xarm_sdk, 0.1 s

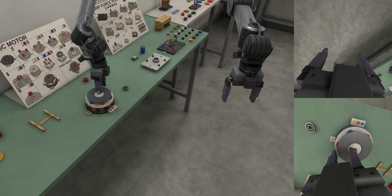R 345 -383 79, 0 0 -100, 98 -19 0, 41. L 570 169 218, 0 0 -100, 0 -100 0, 94. Base. Camera 1244 -185 788, -76 2 -65, 0 100 3
right.set_servo_cartesian([345.0, -383.3, 78.8, -179.9, 0.1, 79.0])
right.set_gripper_position(372)
left.set_servo_cartesian([569.9, 168.9, 218.3, -180.0, 0.0, 0.0])
left.set_gripper_position(850)
base.move(0.0, 0.0, 0.0)

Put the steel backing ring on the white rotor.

right.set_servo_cartesian([343.0, -383.1, 79.8, -180.0, 0.1, 79.0])
left.set_servo_cartesian([570.0, 168.9, 218.4, -180.0, 0.0, 0.0])
base.move(-0.2, -0.1, 0.0)
